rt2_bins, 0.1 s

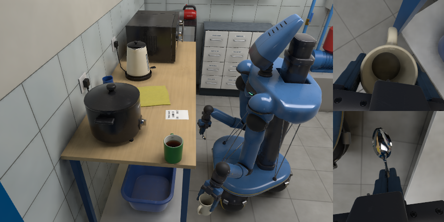R 331 -210 126, 15 0 -99, 93 34 14, 6. L 330 486 208, 33 35 -88, 73 -68 1, 82. Camera 464 1298 1379, 8 -81 -57, -100 -10 0

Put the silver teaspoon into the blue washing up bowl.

0 128 128 120 128 128 128 255 128 128 120 128 128 128 59
